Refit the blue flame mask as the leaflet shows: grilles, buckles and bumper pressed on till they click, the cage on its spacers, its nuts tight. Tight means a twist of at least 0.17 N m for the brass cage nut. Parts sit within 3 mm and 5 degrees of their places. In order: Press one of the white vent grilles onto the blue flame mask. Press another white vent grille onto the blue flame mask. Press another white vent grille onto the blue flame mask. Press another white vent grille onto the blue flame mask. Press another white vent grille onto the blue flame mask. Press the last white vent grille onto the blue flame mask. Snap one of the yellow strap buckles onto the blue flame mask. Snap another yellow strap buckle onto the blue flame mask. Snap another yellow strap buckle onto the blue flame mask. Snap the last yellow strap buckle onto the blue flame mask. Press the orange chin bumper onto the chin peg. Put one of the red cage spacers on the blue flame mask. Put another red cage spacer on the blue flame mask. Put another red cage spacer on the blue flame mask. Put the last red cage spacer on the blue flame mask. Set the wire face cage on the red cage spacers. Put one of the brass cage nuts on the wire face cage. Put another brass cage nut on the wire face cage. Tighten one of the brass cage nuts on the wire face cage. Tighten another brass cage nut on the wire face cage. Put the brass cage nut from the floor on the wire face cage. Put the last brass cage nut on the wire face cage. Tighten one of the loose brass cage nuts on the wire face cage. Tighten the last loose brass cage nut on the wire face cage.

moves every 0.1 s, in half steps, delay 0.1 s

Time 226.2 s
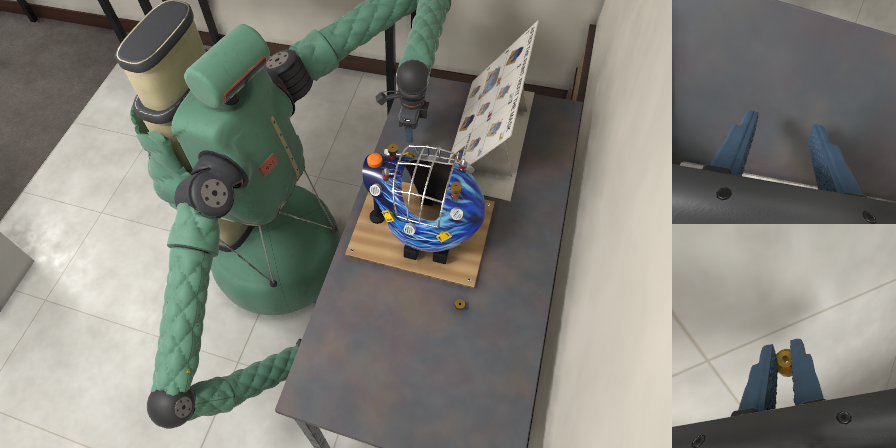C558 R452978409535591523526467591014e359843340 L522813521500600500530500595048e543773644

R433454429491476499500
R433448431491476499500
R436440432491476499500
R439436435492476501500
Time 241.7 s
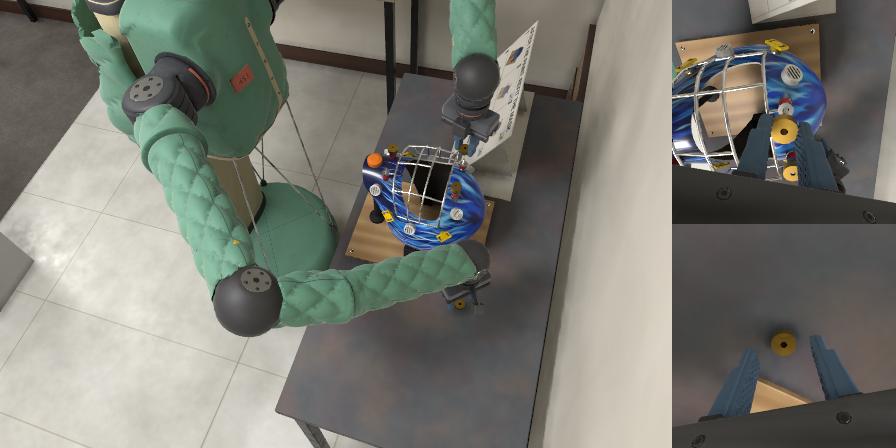C558 R544821392500600500409500458048e440706348 L547750452499600500578500438022e535633563

L499516503
L500512504
L499512503
L499508503
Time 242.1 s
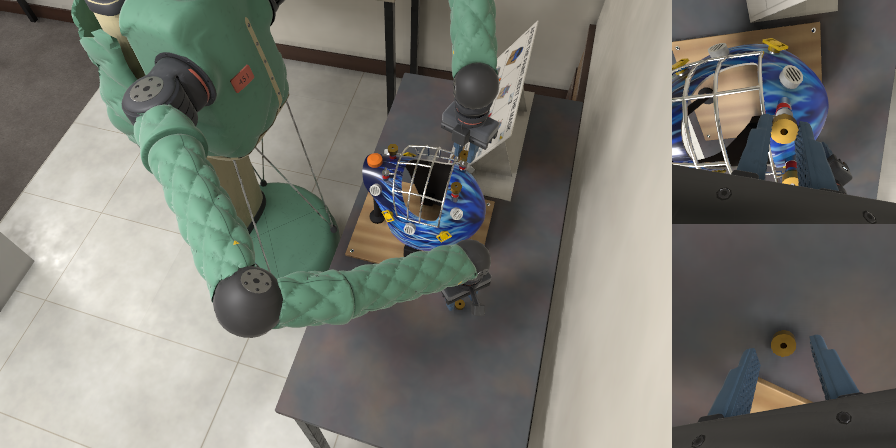C558 R544821392500600500409500458048e440706348 L547755452499600500578501438022e536635561

hold
hold
hold
R499510503
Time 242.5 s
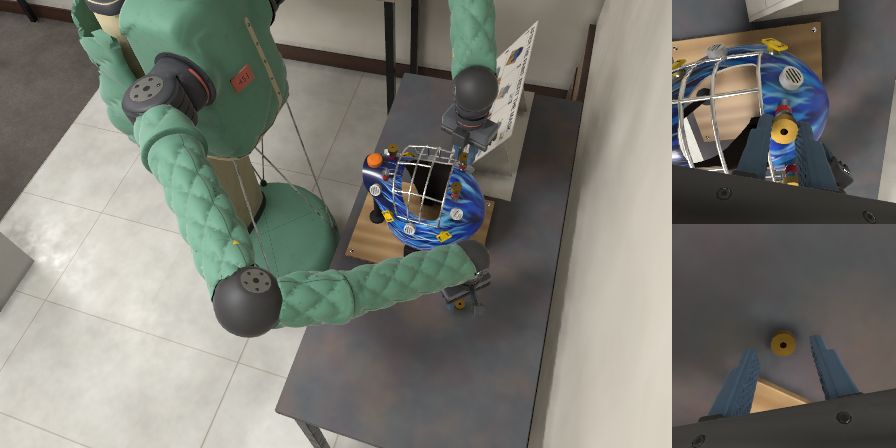C558 R544821391500600500409500458048e440706348 L547757452499600500578500438022e536635561

R499524503
R499524503
R499514503500500500460
R499504503500500500460
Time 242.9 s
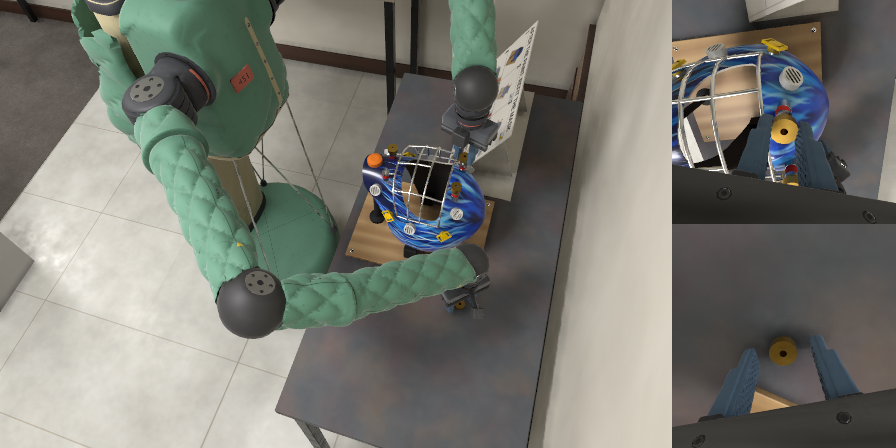C558 R544825392500600500409500458048e441709348 L547757452499600500578500438022e536635561

R499498503499500498460
R499496503499500498473
hold
hold
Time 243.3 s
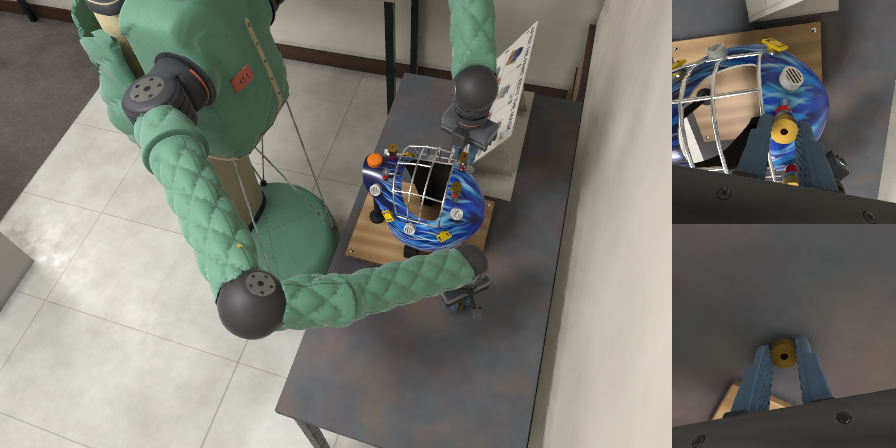C558 R544826392501600500409501458022e441709348 L547756452499600500578500438022e536635561

R499492503
R499470503
R497440503500496500500e501480502
R491410504500484500500e491462499
R484390508498472501500e482456496
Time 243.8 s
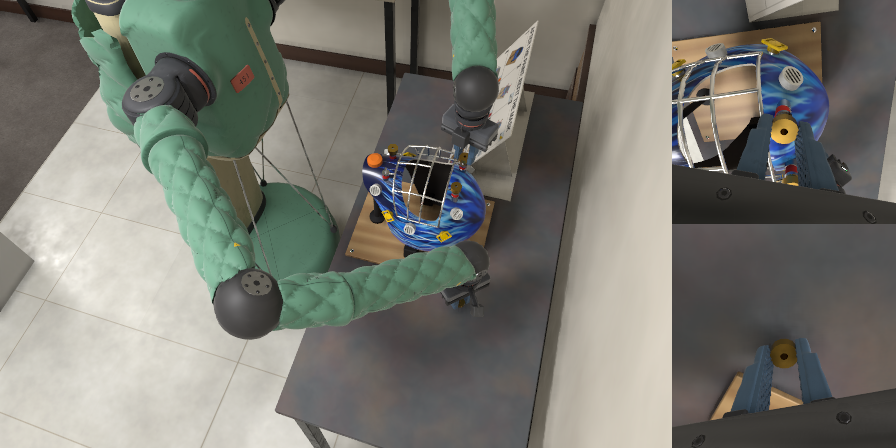C558 R544822392501600500409501458022e439706347 L547757452499600500578501437022e536635561

R476386511498462501500e474460493
R469386514501454502500e469460492
R460390517501450502500e465460492
R453394522501450502500e462468491 L499498503
